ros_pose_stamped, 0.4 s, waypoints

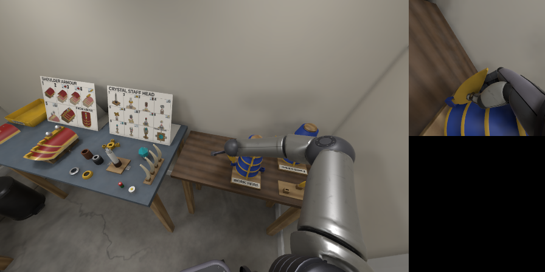R 552 -286 119, -2 -14 -99, 89 -45 4, 0, tips 13 33 104, 20 45 105, 5 44 105, -8 36 47. Base. Head -15 46. Camera 129 -23 747, 67 -18 -72, -26 -97 0
pose: {position: {x: 0.5523, y: -0.2857, z: 0.1185}, orientation: {x: 0.851, y: 0.520, z: -0.048, w: 0.055}}
gripper: {position: 0.0000}
thumb: {thumb_x: 0.0132, thumb_y: 0.0328, thumb_z: 0.1042}
index: {index_x: 0.0203, index_y: 0.0447, index_z: 0.1050}
middle: {middle_x: 0.0053, middle_y: 0.0443, middle_z: 0.1051}
ring: {ring_x: -0.0084, ring_y: 0.0361, ring_z: 0.0466}
base: {forward: 0.0000, left: 0.0000, turn_left: 0.000}
head: {pan: -0.262, tilt: 0.802}

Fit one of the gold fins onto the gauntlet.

pose: {position: {x: 0.5530, y: -0.2863, z: 0.1099}, orientation: {x: 0.851, y: 0.520, z: -0.048, w: 0.056}}
gripper: {position: 0.0005}
thumb: {thumb_x: 0.0195, thumb_y: 0.0718, thumb_z: 0.0782}
index: {index_x: 0.0149, index_y: 0.0246, index_z: 0.0937}
middle: {middle_x: 0.0036, middle_y: 0.0245, middle_z: 0.0916}
ring: {ring_x: -0.0084, ring_y: 0.0356, ring_z: 0.0469}
base: {forward: 0.0000, left: 0.0002, turn_left: 0.000}
